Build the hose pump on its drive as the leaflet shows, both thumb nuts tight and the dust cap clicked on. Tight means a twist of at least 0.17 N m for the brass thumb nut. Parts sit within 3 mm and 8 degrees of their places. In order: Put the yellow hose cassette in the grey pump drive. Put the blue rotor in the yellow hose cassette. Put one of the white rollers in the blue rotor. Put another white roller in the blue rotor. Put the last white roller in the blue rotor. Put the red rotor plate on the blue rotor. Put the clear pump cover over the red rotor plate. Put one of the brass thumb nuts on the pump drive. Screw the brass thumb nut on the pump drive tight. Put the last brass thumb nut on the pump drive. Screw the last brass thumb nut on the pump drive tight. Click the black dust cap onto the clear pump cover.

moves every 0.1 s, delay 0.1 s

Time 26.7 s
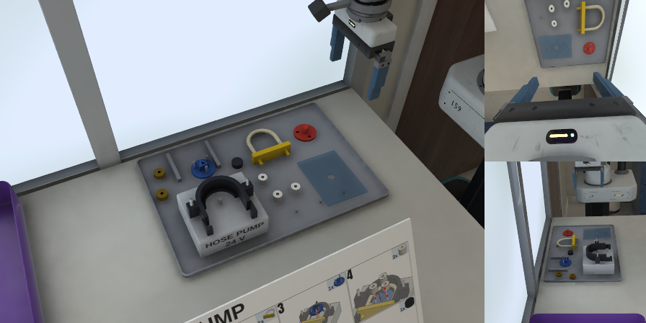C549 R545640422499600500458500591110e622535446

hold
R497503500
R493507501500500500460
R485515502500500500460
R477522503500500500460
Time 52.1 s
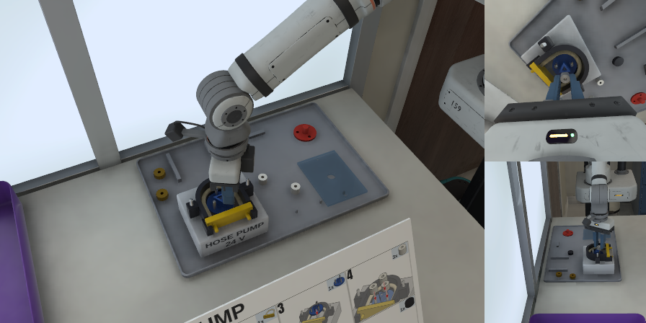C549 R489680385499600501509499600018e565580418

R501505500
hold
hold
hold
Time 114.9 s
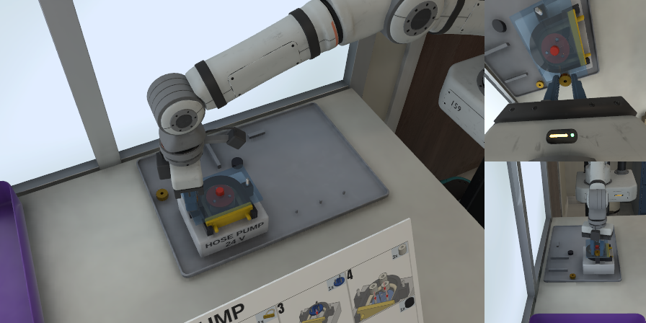C549 R472676381501600500513500401023e556600415

R500500500500553500500
R500500500500557501500
R500499500500558501500
R500499500500558501500
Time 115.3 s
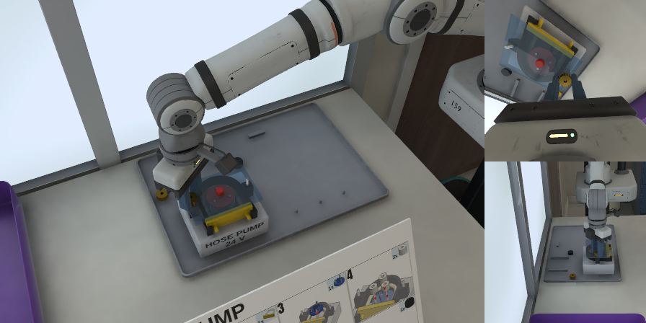C549 R472676381500600500444500417023e556600415

R500499500500558500500
R500499500500558500500
R500499500500558501500
R500499500500558501500
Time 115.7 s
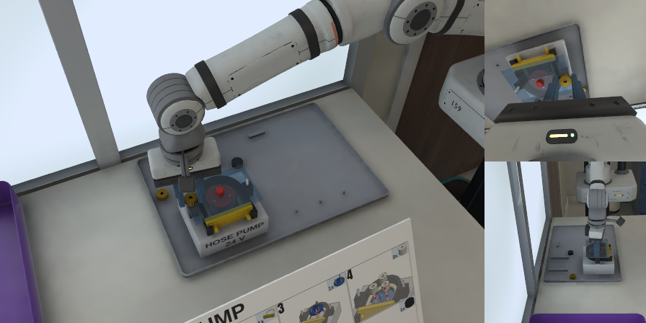C549 R472676380500600500401500484023e556600415

R500499500500558501500
R500499500500558501500
R500499500500558501500
R500499500500557500500
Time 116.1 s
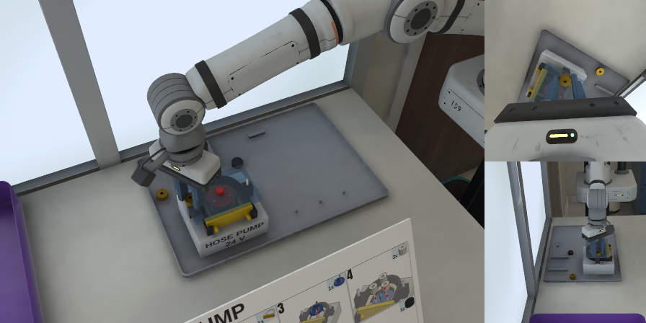C549 R472676380500600500421499561023e556600415

R500499500500557500500
R500499500500558501500
R500499500500558501500
R500499500500558501500
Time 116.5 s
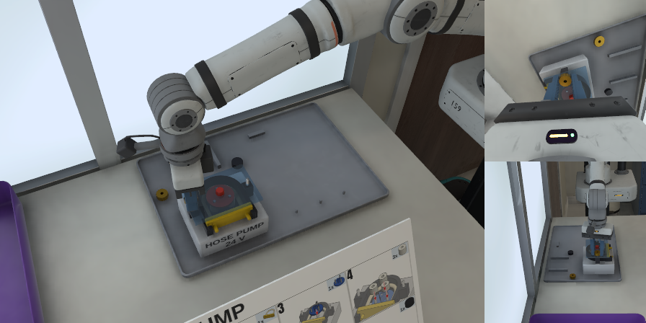C549 R472676380500600501489499599023e556600415

R500499500500558500500
R500499500500558500500
R500499500500558500500
R500499500500558500500
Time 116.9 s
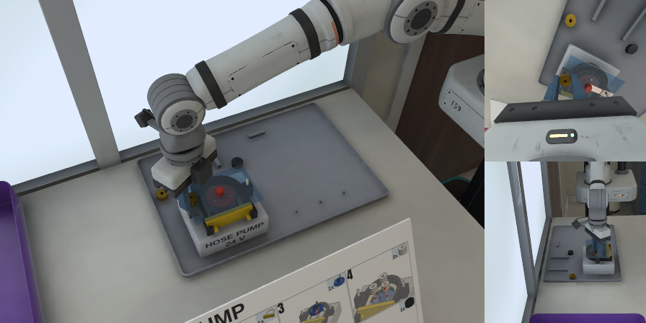C549 R471676380500600501565499576023e556600415

R500499500500558501500
R500499500500558501500
R500499500500558501500
R500499500500558501500
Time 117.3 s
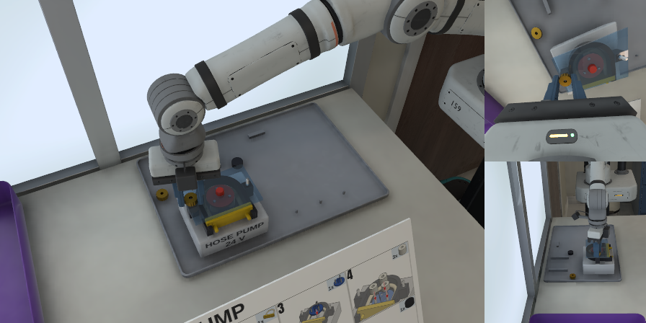C549 R471677380500600501600500504023e556600415

R500499500500557501500
R500499500500551500500
R501499500500542500515
R501499500500525500510
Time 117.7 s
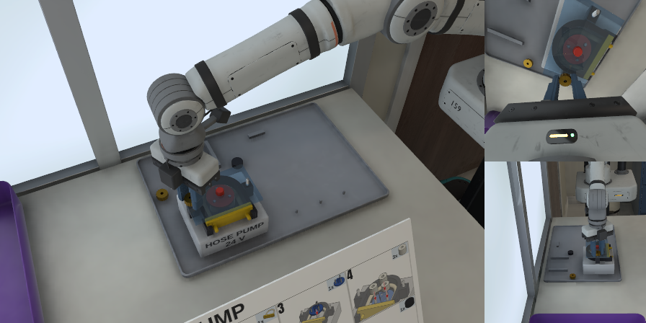C549 R472677381501600501574500433023e556600415

R501499500500510500500
hold
hold
hold
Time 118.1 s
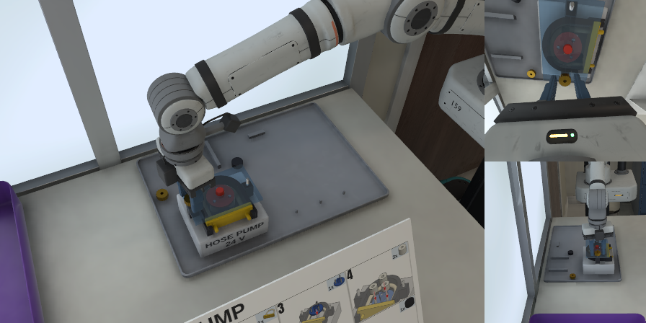C549 R472676381501600500557500418033e556600415

R500500501500484500500
R500500501500467500500
R500500500500453500500
R500499500500447500500
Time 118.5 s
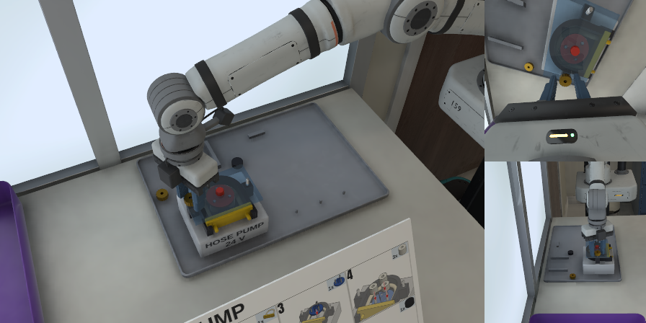C549 R472676381501600501578500438033e556600416

R500499500500443500500
R500499500500442500500
R500500500500442500500
R500500500500442500500
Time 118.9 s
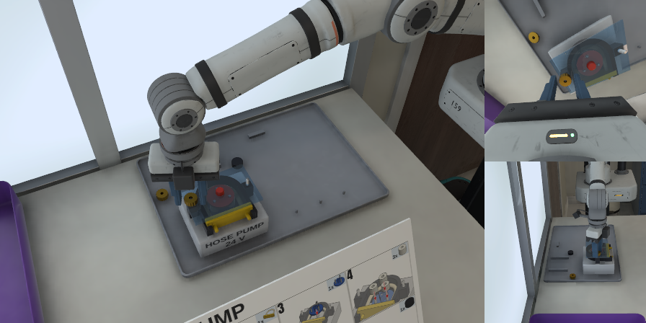C549 R471676381500600501599500513033e556600415

R500500500500442500500
R500499500500442500500
R500499500500443499500
R500500500500443499500
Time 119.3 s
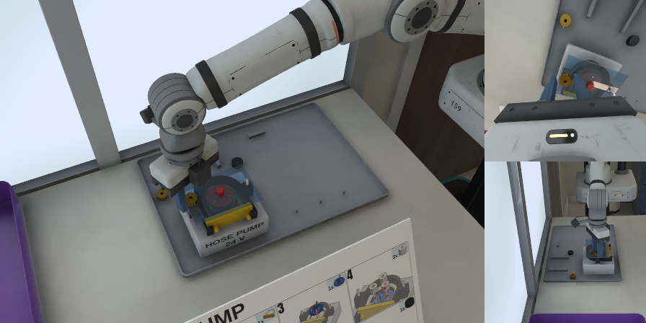C549 R471676380499600501558500581033e556599415

R500500500500442500500
R501500500500442500500
R501499500500442500500
R500500500500442500500
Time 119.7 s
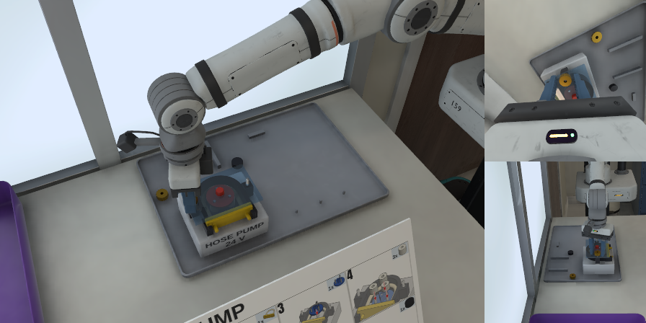C549 R472676380499600500481500598033e556600415

R500500500500442500500
R500500501500442500500
R500500500500442500500
R500500500500442500500
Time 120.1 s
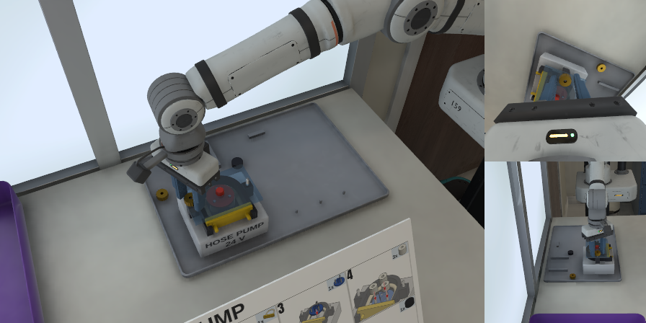C549 R472676380499600500416500554033e556600416

R501499500501442500500
R501500500501443500500
R501500500500443500500
R500500500500442500500
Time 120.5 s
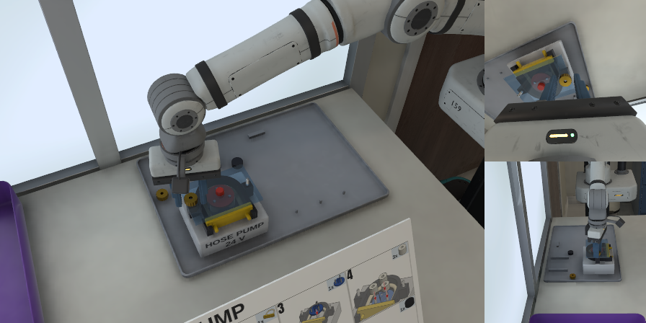C549 R473677380500600500403500476033e556600415

R500499501500442500500
R500499500500442500500
R500500500500442500500
R500500500500443500500
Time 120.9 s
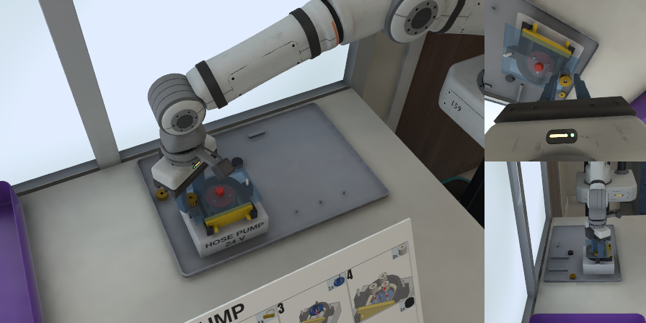C549 R473677381500600500452500413033e556600415

R500500500500449500500
R500500500500458500483
R500500500500475500500
R500500500500490500500
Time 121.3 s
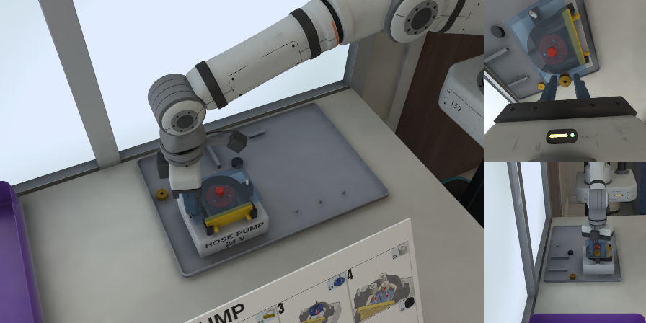C549 R472677381500600500516500401028e556600415

R500499500
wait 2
R500499500500500500490
R501499500500503500500
R501499500500516500500
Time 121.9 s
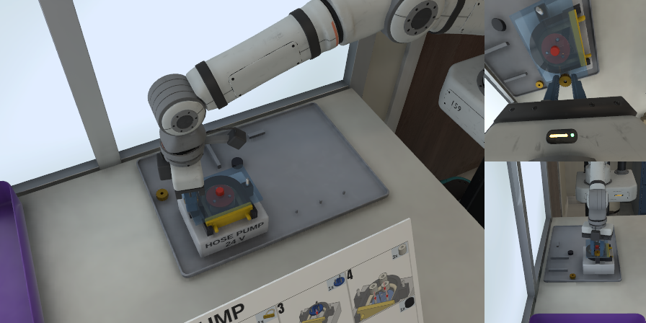C549 R472677381500600500520500402023e556600415

R501499500500532500500
R500499500500546500500
R500499500500553500500
R500499500500557500500
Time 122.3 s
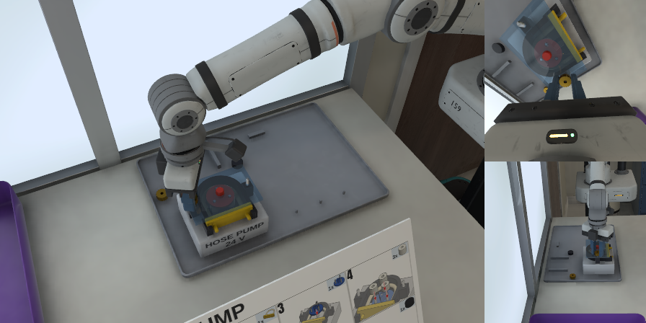C549 R472677381500600500481500402022e556600415

R500499500500558500500
R500499500500558501500
R500499500500558501500
R500499500500558501500
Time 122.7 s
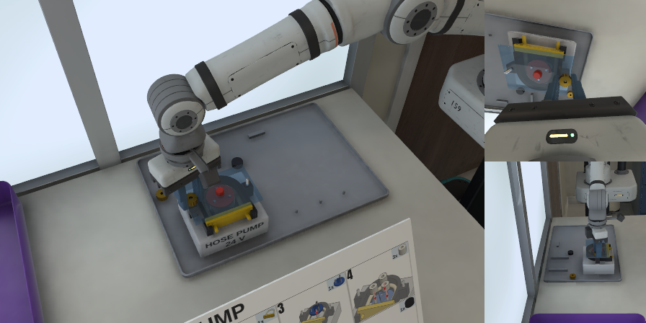C549 R473677380500600500416500446022e556600415

R500499500500558500500
R500499500500557500500
R500499500500557501500
R500499500500558501500
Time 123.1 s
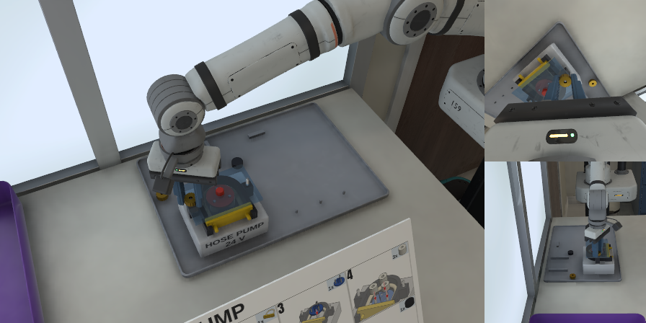C549 R472677380500600500403500524022e556600415

R500499500500558501500
R500499500500558501500
R501499500500558501500
R501499500500558501500
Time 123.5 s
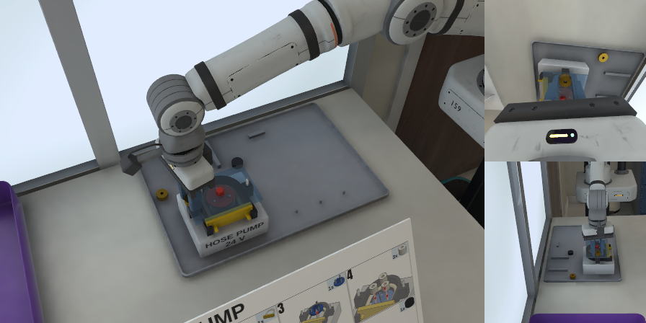C549 R472677380500600500451499587022e556600415

R501499500500558500500
R501499500500558500500
R501499500500558500500
R501499500500558500500
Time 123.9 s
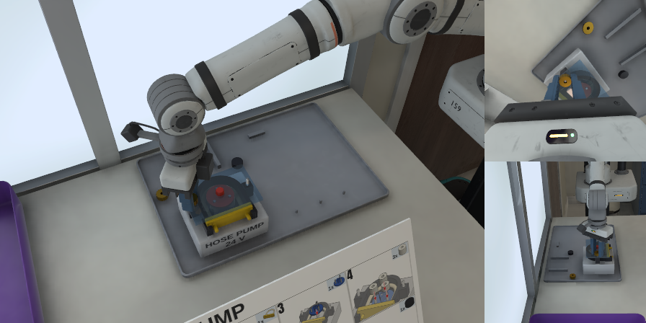C549 R471677380500600501530499595022e556600415

R501499500500558500500
R500499500500558501500
R500499500500558501500
R500499500500558500500
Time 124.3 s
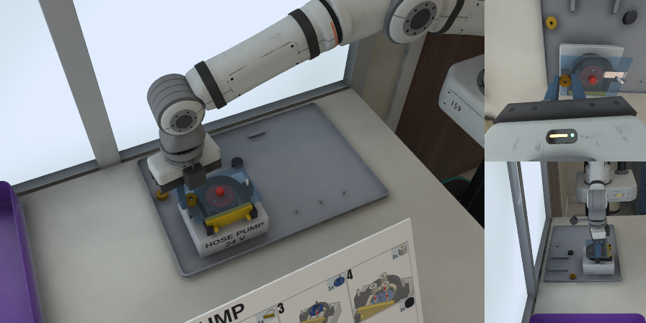C549 R471677380500600501590499543022e556600416

R500499500500558500500
R500499500500558501500
R500499500500556501500
R500498500500551500500
